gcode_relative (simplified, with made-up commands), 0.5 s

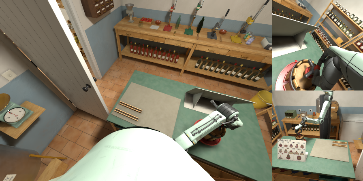R 361 -576 223, -7 -3 -100, 10 -100 2, 6, tips 23 38 128, 24 73 130, 8 54 76, -14 51 67. Base. Camera 104 0 944, 59 2 -80, 3 -100 0

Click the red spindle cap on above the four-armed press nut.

G91 G1 X0.2 Y-0.1 Z-1.2 A0.0 B0.0 C0.0 S7.6
M100 (thumb) -1.4 -13.7 6.2
M100 (index) -2.7 14.8 8.3
